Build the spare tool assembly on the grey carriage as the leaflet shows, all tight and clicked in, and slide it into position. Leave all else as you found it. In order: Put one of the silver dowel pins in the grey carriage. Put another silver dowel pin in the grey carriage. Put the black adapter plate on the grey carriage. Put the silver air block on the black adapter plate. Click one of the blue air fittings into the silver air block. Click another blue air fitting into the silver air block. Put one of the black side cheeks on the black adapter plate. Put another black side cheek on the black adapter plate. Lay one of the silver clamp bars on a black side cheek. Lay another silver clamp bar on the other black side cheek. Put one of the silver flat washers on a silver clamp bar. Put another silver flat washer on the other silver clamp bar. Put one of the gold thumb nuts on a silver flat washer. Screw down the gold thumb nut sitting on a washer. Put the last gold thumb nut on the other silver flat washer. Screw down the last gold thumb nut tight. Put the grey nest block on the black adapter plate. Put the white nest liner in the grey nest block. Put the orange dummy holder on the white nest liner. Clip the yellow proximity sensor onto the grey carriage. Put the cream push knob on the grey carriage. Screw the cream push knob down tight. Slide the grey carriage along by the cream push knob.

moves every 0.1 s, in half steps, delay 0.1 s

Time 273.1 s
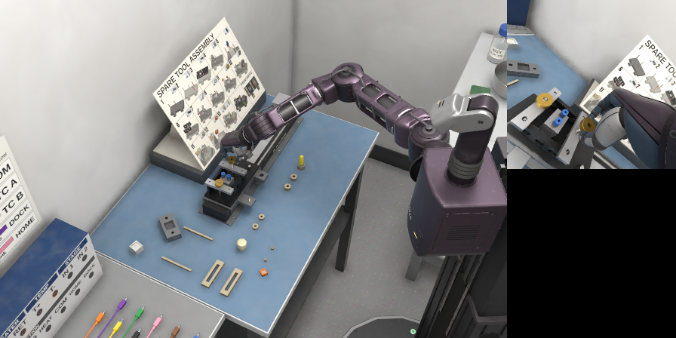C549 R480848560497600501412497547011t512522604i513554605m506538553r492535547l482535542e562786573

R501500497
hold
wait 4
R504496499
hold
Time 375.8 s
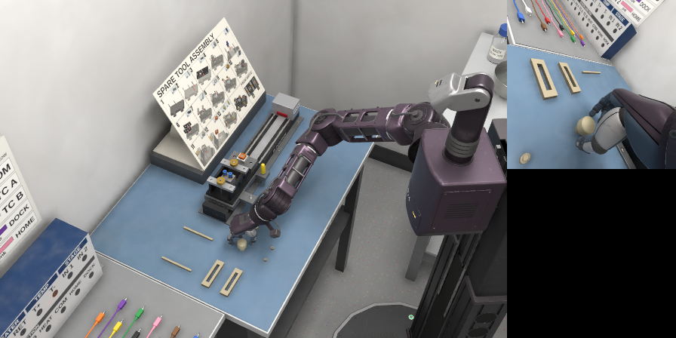C549 R487878506497600500400497496025t512513604i512565606m506536562r492534555l482533550e549817561

Rt500505500i500495500
Ri500495500
Rt500504500i500495500
Rt500504500
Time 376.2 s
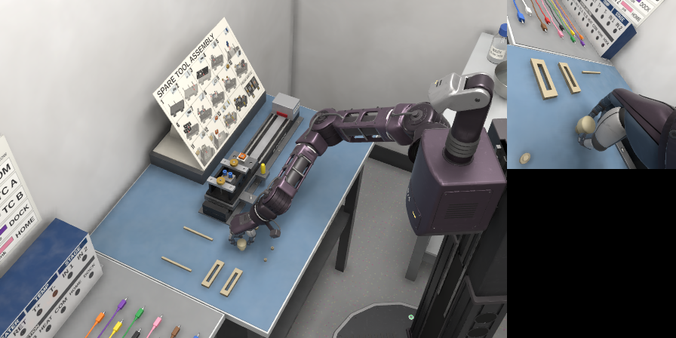C549 R487878506497600500400497496015t512519604i512558606m506536562r492534555l482533550e549817561

Rt500504500
Ri501494498
Rt501508498i502490497m500500498r500500499l500500499
Rt501511497i502487496m500500497r500500497l500500498
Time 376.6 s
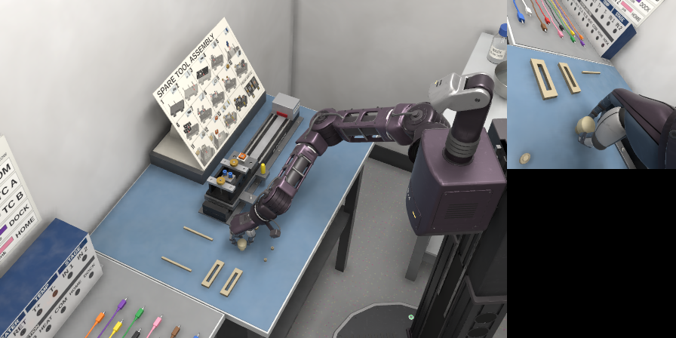C549 R487878506497600500400497496013t512520605i513555605m506536561r492534554l482533549e549817561

Ri501489497
Rt501512497i501488497m500500497l501500498
R501494497m500500497r500500498l501500498
R501488497i502488497r500500498
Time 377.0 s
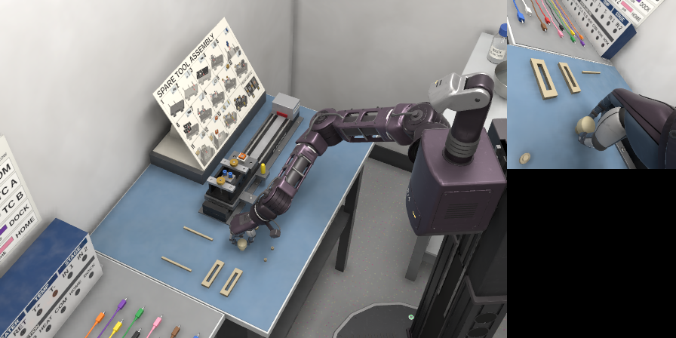C549 R487878506497600500400497496013t512520604i512555606m506536558r492534552l483533547e549817561

R502482499m500500497r500500498l500500498
R504478499
R502476499m500500497r500500498l500500498
R501478497e494484507
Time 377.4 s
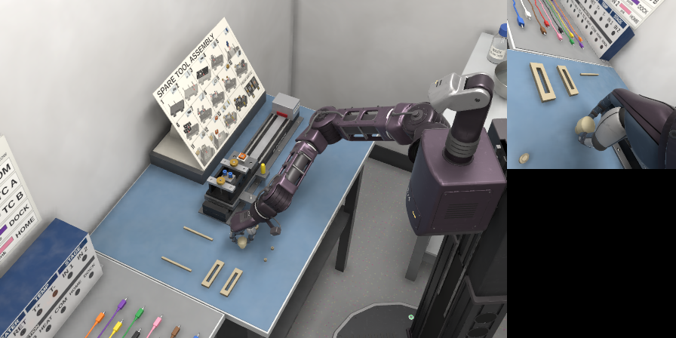C549 R487874506497600500400497496013t512520604i513555606m506536555r492534550l483533545e549815562

hold
Rm500501499r499501499l500501499
hold
hold
R504488522500510500500
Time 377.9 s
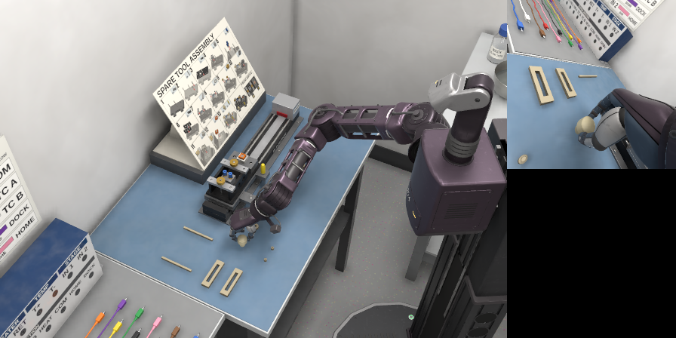C549 R487873506497600500400497496013t512520604i513555606m506537553r491534548l482534544e548814562

R510476548500520500500r500501499l500501499
R516464575500530500500
R519458589500536500500
R520456595500540500500
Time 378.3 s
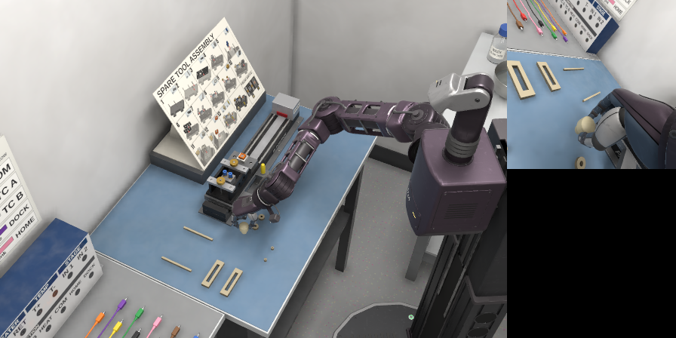C549 R489867520497600500401497515013t512520604i513555606m506537553r492535547l482535543e553810570

R518458592500540500500e531468548
R516464582502536499500e526468539
R514470570502530499500
R511490551502524499500
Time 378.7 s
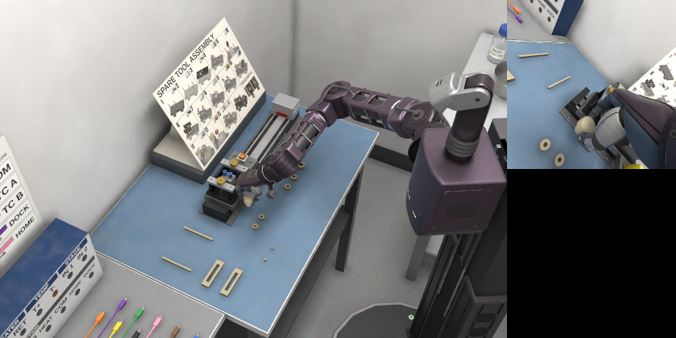C549 R493859538497600501409497541013t512520604i513555606m506537553r492535547l482535543e559805579

R509506535500518500500
R505508519500510500500
hold
hold
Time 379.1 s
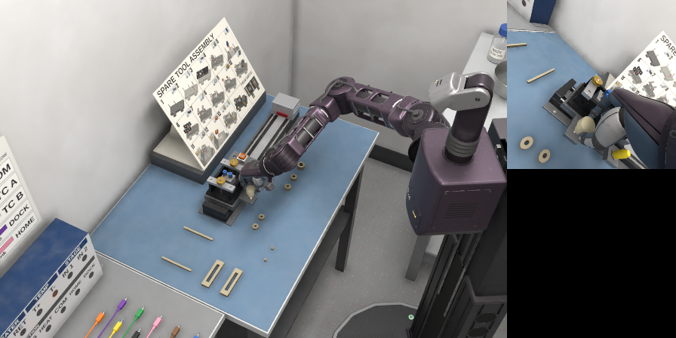C549 R493860542498600501412497547013t512520604i513555606m506537553r492535547l482535543e561804580

R501500497
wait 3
R501500497
R500504500
R500506500
R502506499
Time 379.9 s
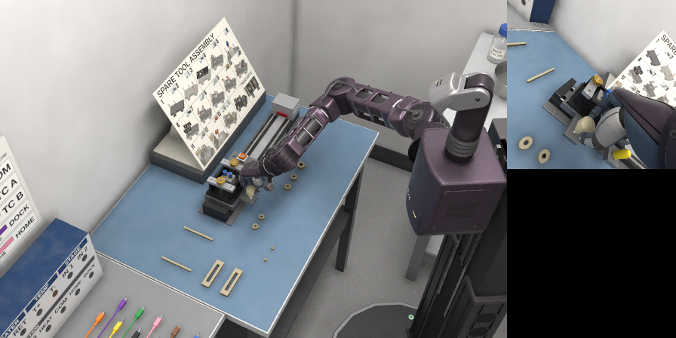C549 R493861542498600501411497546013t512520604i513555606m506537553r492535547l482535543e561805580

R502504499
R503502501
R502502499
R499500498
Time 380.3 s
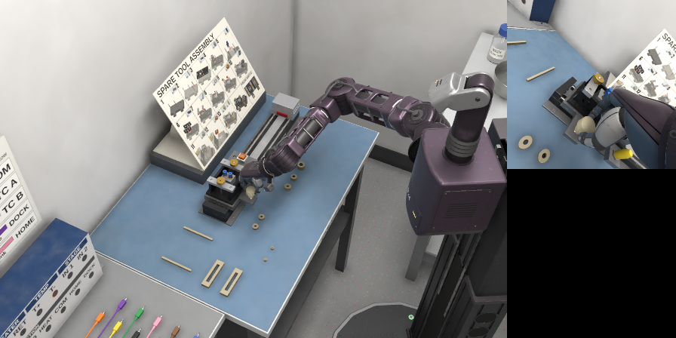C549 R493862543498600501411497546013t512520604i513555606m506537553r492535547l482535543e561805580

R499500496
R502500495
R503502497
R502504499
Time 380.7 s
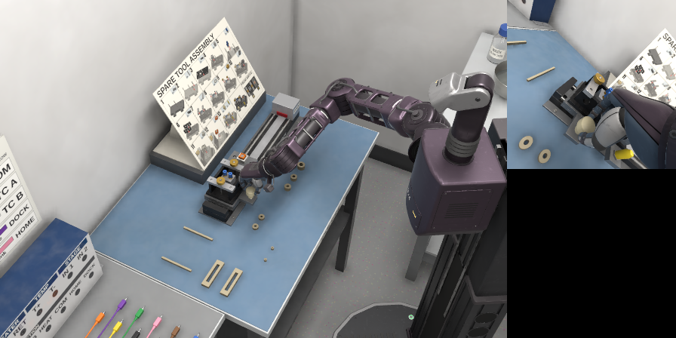C549 R493863542498600501411497546013t512520604i513555606m506537553r492535547l482535543e561805580

R500504500
R501504497
R501504497
hold
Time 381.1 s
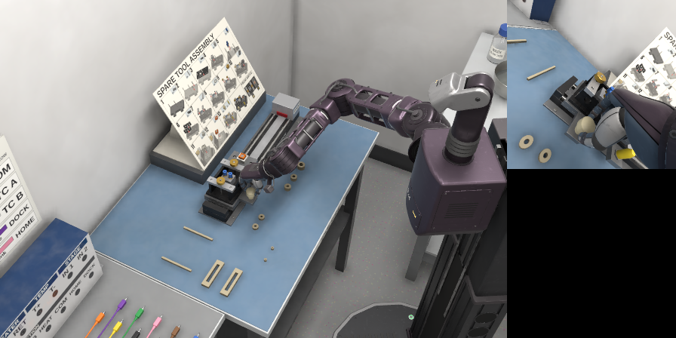C549 R493864542498600501412497547013t512520604i513555606m506537553r492535547l482535543e561806580

R501504497t502512498r500501500
hold
hold
R501500497
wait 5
Rt501506499i501494499
Rt500501500i500499500
Rt500498500i500502500
Rt500496500i500504500
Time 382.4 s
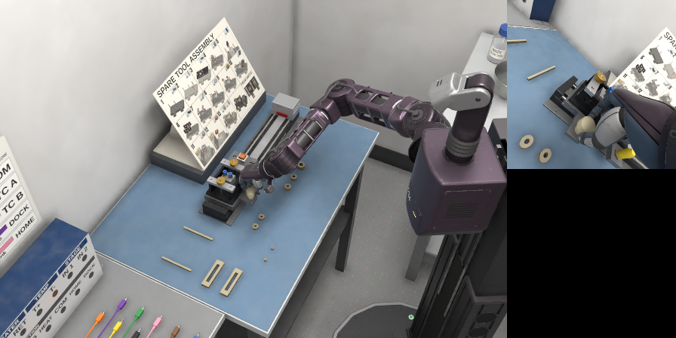C549 R493863542498600501412497546015t512519605i513557606m506537553r492536547l482535543e561806580

Rt500490499i500511499m500500502r500500501l500500501
Rt500482499i500521499m500500505r500499504l501498502
Rt500486499i500516499m500499506r500499503l500498504
Rt500492500m499499506r500498505l500499503
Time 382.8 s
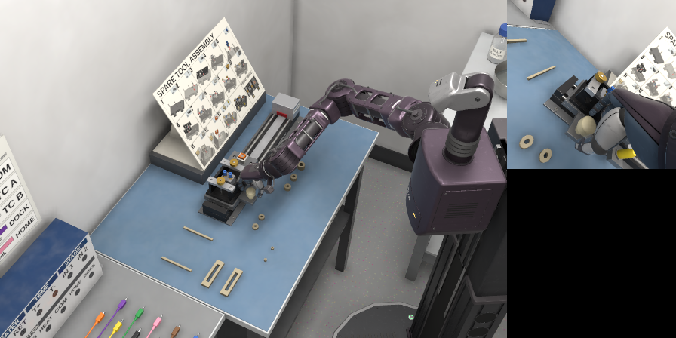C549 R493864542498600501411497546039t512503604i513574605m506537558r492535550l482533546e561806580

Rm499500504r500500503l500500502
R500498500i500502500m500500503r500500503l500501503
R510498494499500498500t500501500r500500502
R530500484499502496500i500503500m500500501l500500501
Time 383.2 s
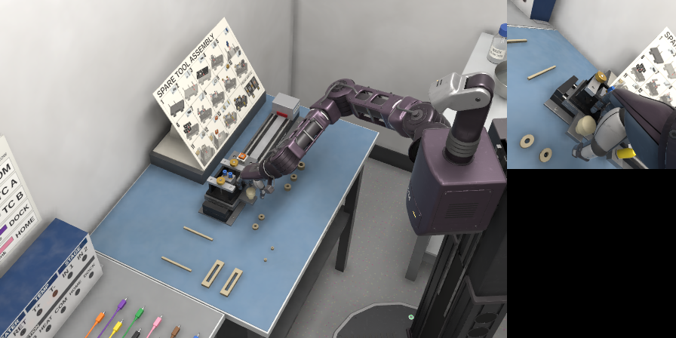C549 R494864542498600501411498546041t512502604i513575605m505536562r492535554l482534548e561806580

R540502482499502496500i500501500l500500501
R535500491r500500501
R525500499i500499500
R520500501i500495500
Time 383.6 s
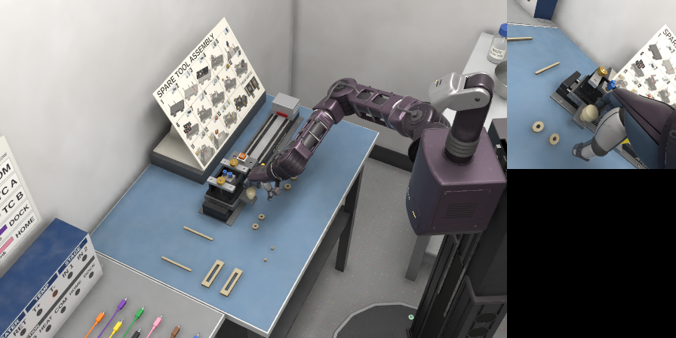C549 R500864540499600500412499547043t512503604i513582604m505536562r492534555l482534549e564806581

R520500501i499492501l501499501
R519498499i500490501
R518498495i500488502
R516500492i501489501
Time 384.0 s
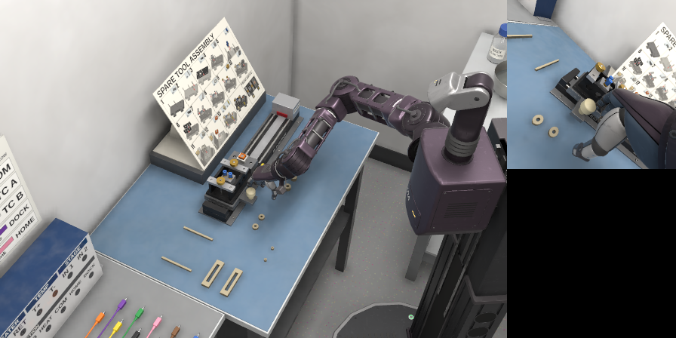C549 R503864541499600500412499548042t512503604i511579604m505536562r492534555l482533550e565806583

R513500484i502489501e496494501
R509500479e489488498
R502500478e481484495
R496500478e479486491
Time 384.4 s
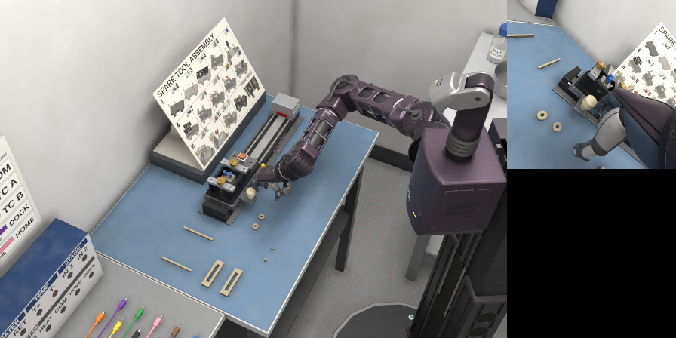C549 R505864539499600500412499548037t512503604i512569605m505536562r492534555l482533550e563804582

R490500480i502501501e479488491
R487500484499498498500i502504501
R484502487i503507501
R483502489i502510500e486496491
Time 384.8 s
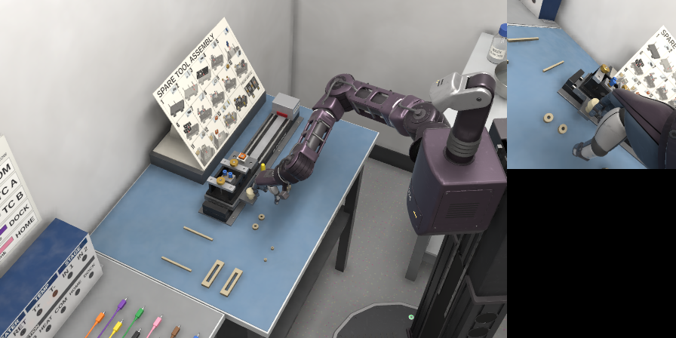C549 R504864536500600500412500547035t512503604i513565606m505536562r492534555l482533550e560803580

R483502494i502512499e484490493
R481502496i501513499e485486495
R482502503i500514498
R484500508i500514498
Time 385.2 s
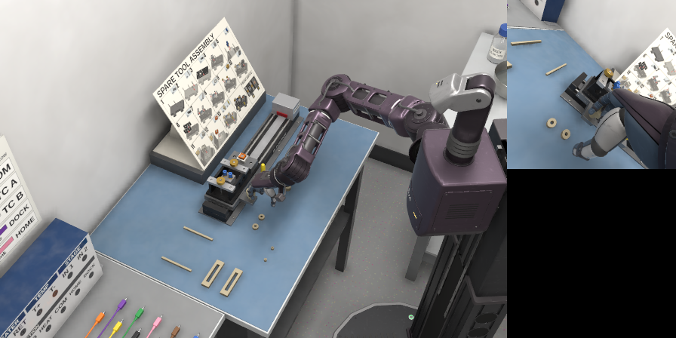C549 R501864534500600500411500547038t512503604i516571606m505536562r492534555l482533550e557801579

R488500513i499512498
R491500516i498510498
R498498518i497506499
R504498516
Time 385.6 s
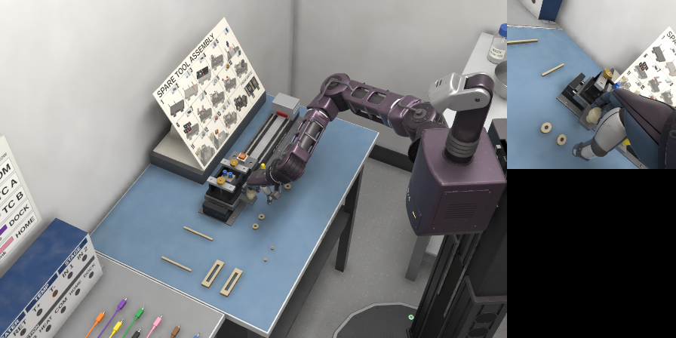C549 R499864538500600500412500547044t512503604i515584604m505536562r492534555l482533550e558800580

R509498512i497494501
R513500510i498492501
R514500508i499491501
R517500506i499490501
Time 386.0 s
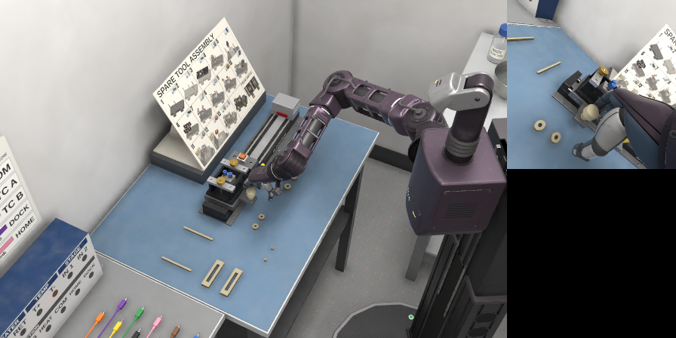C549 R500864540500600500412500547044t512503604i513583604m505536562r492534555l482533550e560800582

R519498504i499489501
R519498499i500488502
R517498494i501488502
R515500490i502489501
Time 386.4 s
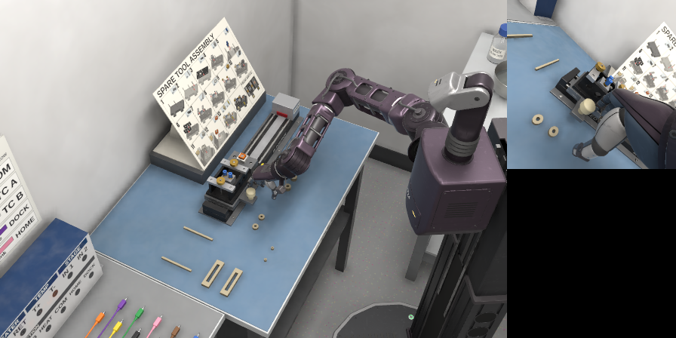C549 R503864541500600500412500547041t512503604i511577605m505536562r492534555l482533550e562799583

R513500484i502490501
R510500481i502493500
R503500480i502496501
R496500478i502500500
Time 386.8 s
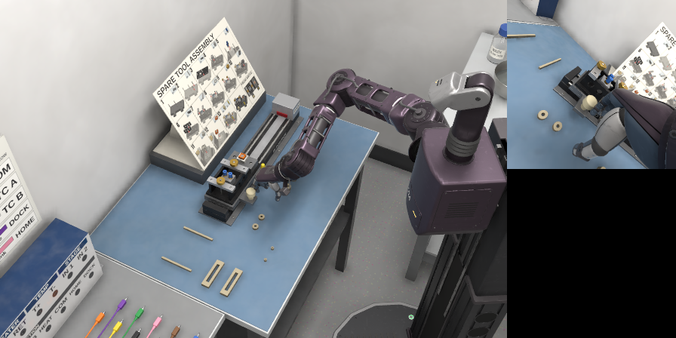C549 R505864538500600500412500547036t512503604i512567606m505536562r492534555l482533550e561800582

R490500480i502503500
R487502483i502505500
R485502489i502508500
R484502491i502511500
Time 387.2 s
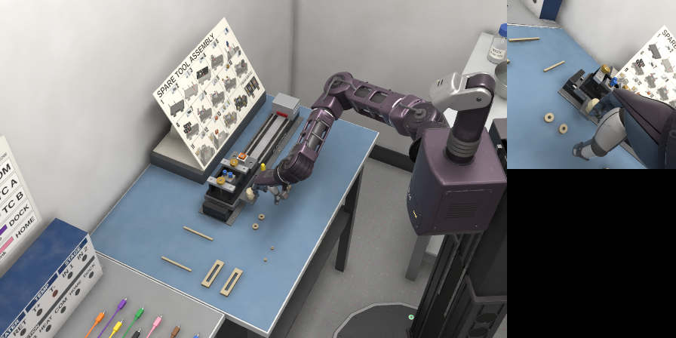C549 R503864535500600500412500547035t512503604i514565606m505536562r492534555l482533550e559801580

R483502494i501513500
R482502498i500514499
R482500503i499515499
R484500508i499515498
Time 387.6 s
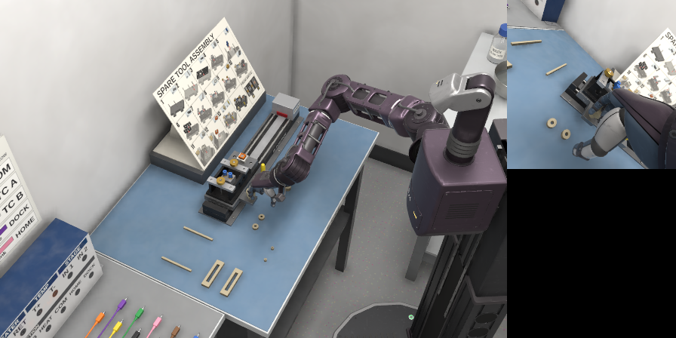C549 R501864534500600500411500547038t512503604i516571606m505536562r492534555l482533550e558802579

R488500513i499513498
R492498518
R498498518i498506498
R504498516i497501499
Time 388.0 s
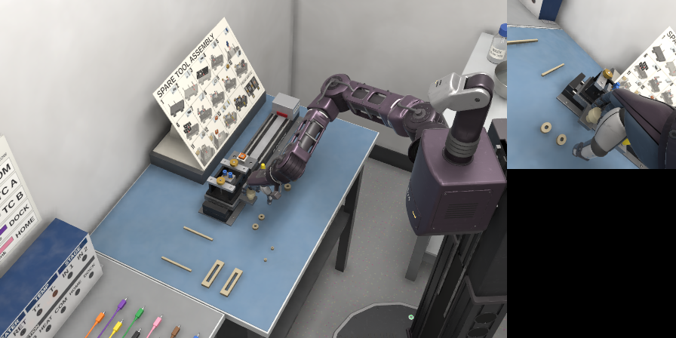C549 R499864538500600500412500547044t512503604i515584604m505536562r492534555l482533550e558801580

R509498512i497494501
R513498510i498492501
R514498508i499491501
R516500507i499490501
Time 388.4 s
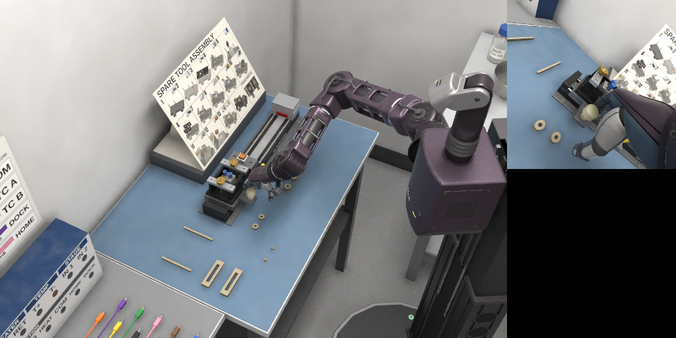C549 R500864540500600500412500547044t512503604i512582604m505536562r492534555l482533550e560800582

R519500504i500489502e504492505
R519500499i500488502
R517498494i501488502
R517500489i502488501
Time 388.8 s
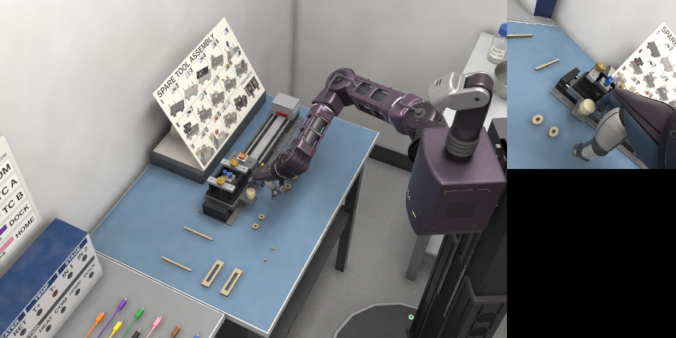C549 R503864541500600500412500547041t512503604i511577605m505536562r492534555l482533550e562799583

R514500486
R510500481
R502500478i502497500
R496500478i502501500
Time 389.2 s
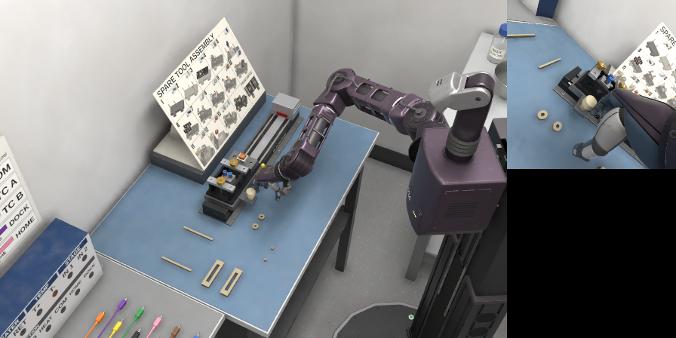C549 R505864538500600500412500547035t512503604i512566605m505536562r492534555l482533550e561800582

R490500480i502504500
R487500483i502506500
R484500487i502509500
R484500491i501511500
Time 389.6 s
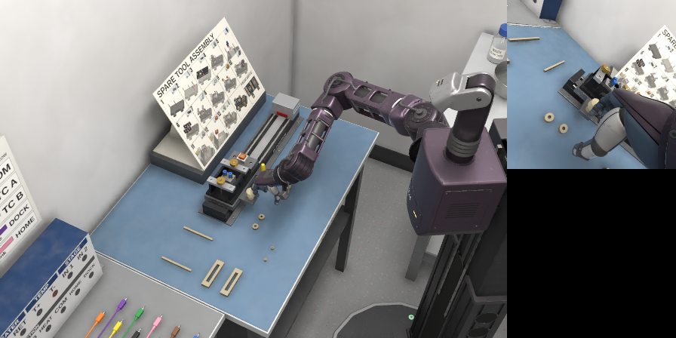C549 R504864536500600500412500547035t512503604i514566605m505536562r492534555l482533550e559801580

R483500494i500513500
R482500498i500514499
R482500503i499515499
R484500508i499515498
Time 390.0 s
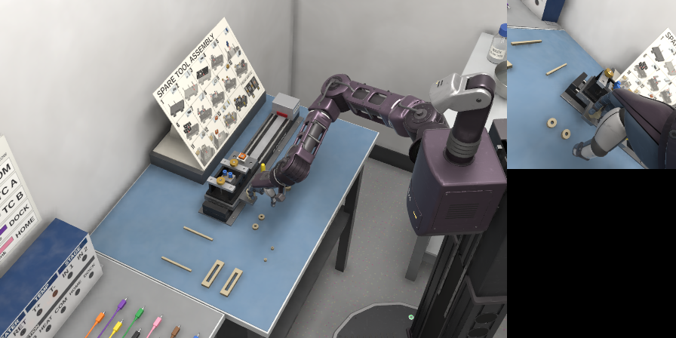C549 R501864534500600500411500546038t512503604i516571606m505536562r492534555l482533550e557801579

R488500513i499514498
R494500517i498510498
R500500517i496505498
R506500515i497497500
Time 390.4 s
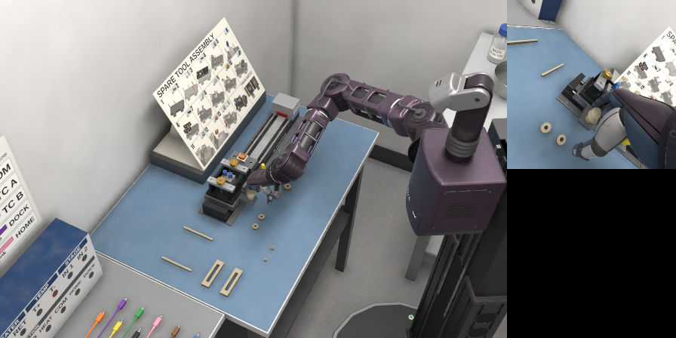C549 R499864538500600500412500547045t512503604i513585604m505536562r492534555l482533550e558801580

R506498510i499492501
Ri500491502
Ri500490501
Ri500490501
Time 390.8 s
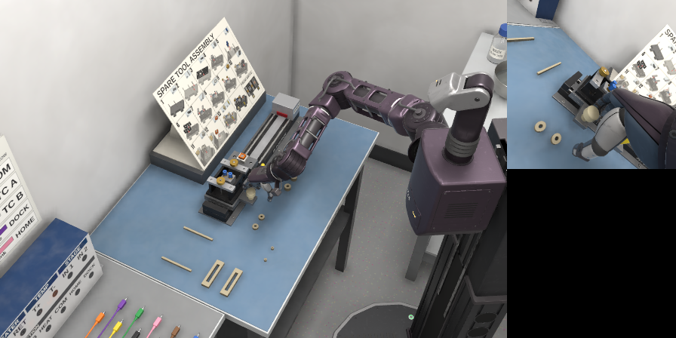C549 R499864539500600500412500547043t512503604i513581604m505536562r492534555l482533550e559800581

Ri500489501
Ri500489501
R509500501i500488501
R514500503
R519500505i499487501
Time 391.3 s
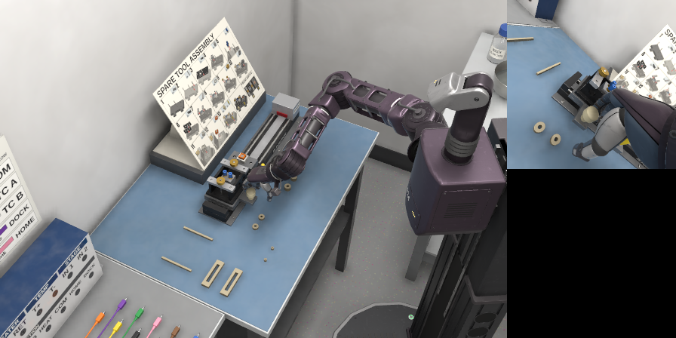C549 R499864540500600500412500547042t512503604i513580605m505536562r492534555l482533550e560800581

R520500503i499486501
R519500499i500485501
R518500495i502486501
R516500492
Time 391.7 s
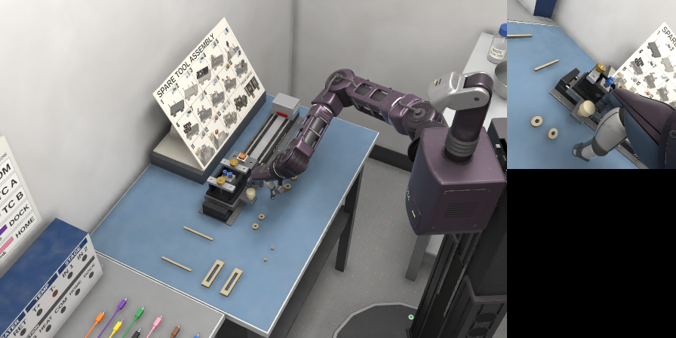C549 R502864542500600500412500547040t512503604i510574605m505536562r492534555l482533550e562800583

R515500488
R511500483i502496500
R505500479i502500500
R498500479i502504500
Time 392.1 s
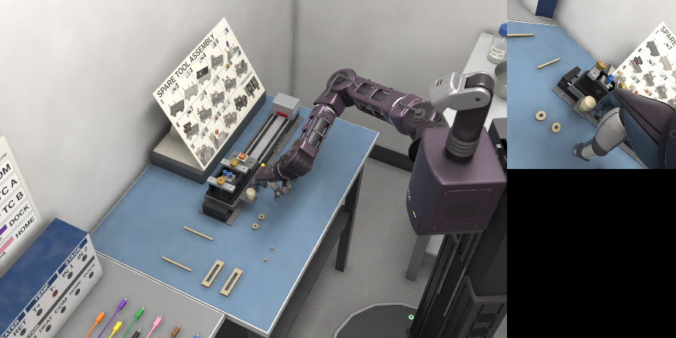C549 R505864539500600500412500547035t512503604i513565605m505536562r492534555l482533550e562800582

R495500481i502506500
R490500485i501508500
R486502486i501510500
R483502489i501512500
